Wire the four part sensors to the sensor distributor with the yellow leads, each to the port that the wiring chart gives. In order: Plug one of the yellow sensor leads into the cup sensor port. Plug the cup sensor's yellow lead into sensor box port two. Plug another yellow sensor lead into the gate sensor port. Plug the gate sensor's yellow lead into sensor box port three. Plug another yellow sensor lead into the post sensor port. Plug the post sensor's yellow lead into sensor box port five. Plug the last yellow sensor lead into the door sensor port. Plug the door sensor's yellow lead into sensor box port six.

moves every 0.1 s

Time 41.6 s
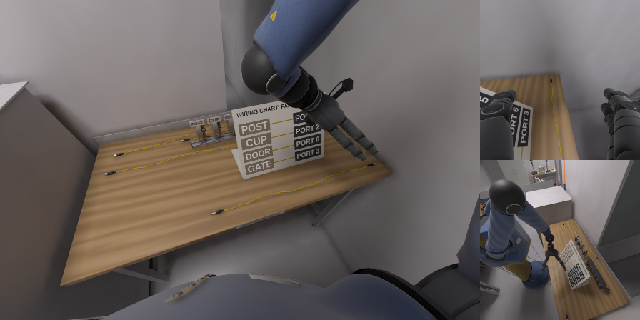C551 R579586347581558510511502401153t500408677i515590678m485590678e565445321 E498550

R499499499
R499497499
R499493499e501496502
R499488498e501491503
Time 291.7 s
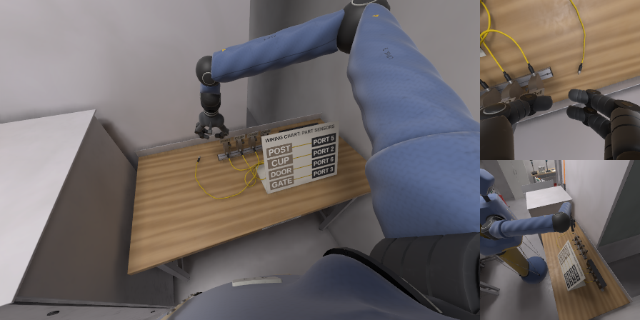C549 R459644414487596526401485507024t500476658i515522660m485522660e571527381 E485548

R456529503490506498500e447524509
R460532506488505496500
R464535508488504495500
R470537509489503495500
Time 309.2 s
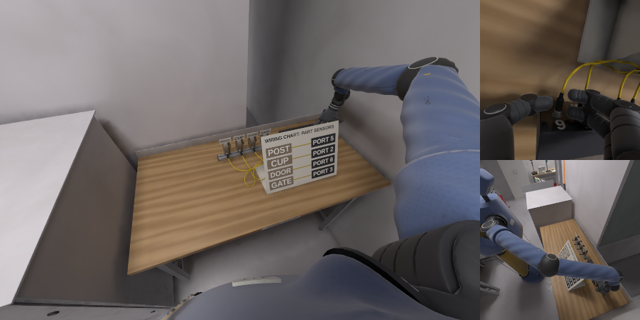C549 R622678458478597486412475460022t500477659i515522660m485521660e626554364 E485548

hold
hold
hold
R503485495t500499500i500501500m500501500
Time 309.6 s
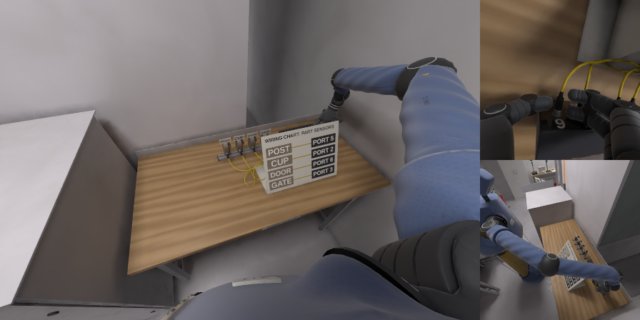C549 R622678458478597486412475460022t500477659i515522660m485521660e625555364 E485548

R506471492502500498500t500496500i500504500m500504500
R507459489504500494500t500488502i500512500m500512500
R506453487507500491500t500485506i500519511m500519511
R503448488509500491500t500484512i500517513m500518513
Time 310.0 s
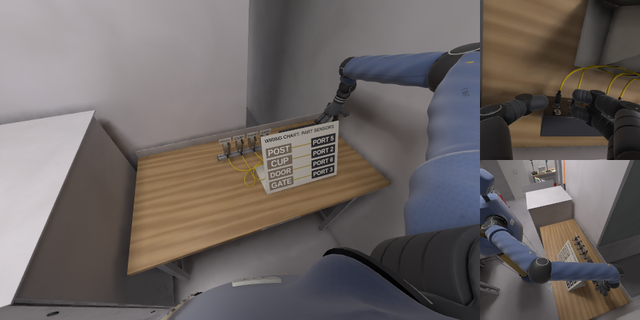C549 R625663455486599493410485459044t500466661i515533664m485533664e639543354 E485548

R501446490510500491500t500489511m500511510e529473471
R499445493511500491500e526476471
R499445494513501492500t500498502e527482469
R499447492514501493500t500497501e528489467
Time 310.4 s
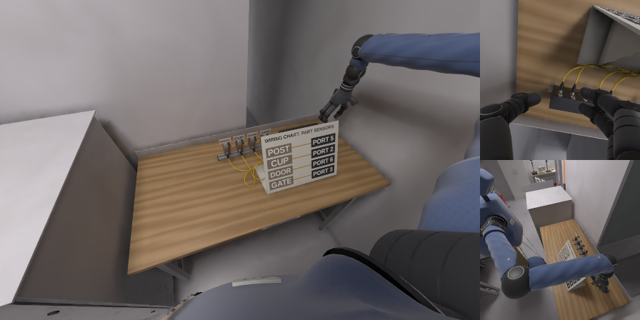C549 R626639452500599511409504459066t500455673i515543673m485544674e653532338 E485548

R500449490515500492500t500501499e528494465
R500451490516500492500t500501499e527499465
R500453491517500493500e524503468
R499457491517500493500e521506471
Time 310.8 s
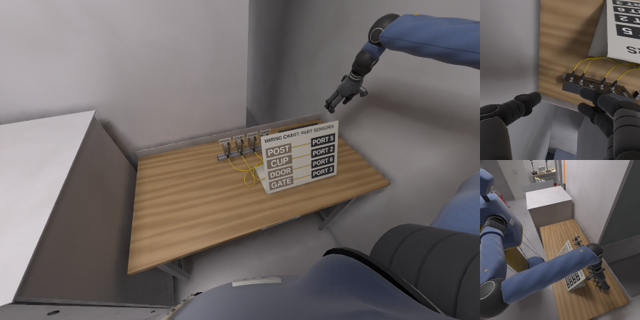C549 R627618449511593535410525463066t500455672i515543673m485544674e666531322 E485548

R499460491516500493500
R500466493513501494500
R500474495510501495500
R499486497506500497500
